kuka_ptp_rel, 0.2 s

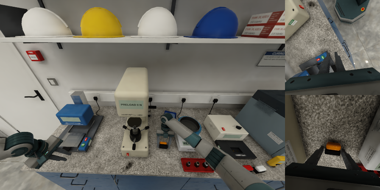R joints 41 21 -52 81 54 -104 48, 552 -153 881, -26 1 -97, -7 -100 1, 76. L joints 38 94 -68 132 65 -52 -66, 390 463 1041, 24 -10 -97, -90 36 -26, 19. Torso joints 914. Camera 143 5 1658, 83 2 -56, 3 -100 0

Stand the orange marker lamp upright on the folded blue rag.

R: PTP_REL {A1 5.33, A2 -2.90, A3 -5.04, A4 -13.78, A5 8.25, A6 -0.69, A7 -5.07}
L: PTP_REL {A1 -0.10, A2 -0.05, A3 -0.11, A4 -0.08, A5 -0.17, A6 0.16, A7 0.05}
SET_torso({t1 1.2})
